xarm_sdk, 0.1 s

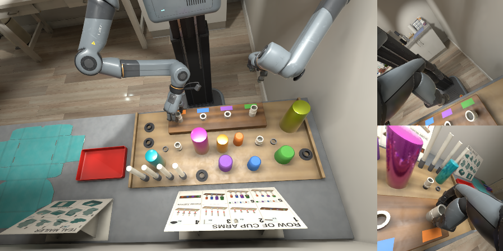R 368 -106 100, 0 1 -100, 78 -62 -1, 27, tips 17 23 123, 25 68 125, 6 66 124, -14 42 57. L 324 260 270, 2 -1 -100, 100 0 2, 42, tips 17 -17 123, 26 -76 124, 6 -77 125, -13 -40 67. Base. Camera 848 23 948, -44 -9 -89, 8 99 -14
right.set_servo_cartesian([368.0, -106.2, 100.2, -179.7, -0.3, 51.5])
right.set_gripper_position(242)
right.move_thumb(16.7, 23.1, 123.3)
right.move_index(25.4, 68.2, 124.9)
right.move_middle(5.6, 65.7, 123.8)
right.move_ring(-13.5, 42.4, 56.6)
left.set_servo_cartesian([324.4, 260.0, 270.2, 179.0, 0.7, 90.2])
left.set_gripper_position(374)
left.move_thumb(17.0, -17.4, 123.3)
left.move_index(26.2, -75.7, 124.3)
left.move_middle(5.6, -76.6, 125.0)
left.move_ring(-13.1, -40.3, 66.5)
base.move(0.0, 0.0, 0.0)

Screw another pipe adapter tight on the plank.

right.set_servo_cartesian([368.5, -105.2, 101.0, -179.7, -0.3, 70.5])
right.set_gripper_position(371)
right.move_thumb(17.0, 17.7, 123.3)
right.move_index(26.4, 77.2, 123.9)
right.move_middle(5.6, 76.7, 123.8)
right.move_ring(-13.5, 41.4, 61.6)
left.set_servo_cartesian([324.3, 260.1, 270.3, 179.0, 0.6, 90.2])
left.set_gripper_position(377)
left.move_thumb(17.7, -17.4, 123.3)
left.move_index(26.0, -76.1, 124.3)
left.move_middle(5.6, -77.0, 124.5)
left.move_ring(-13.3, -40.5, 66.0)
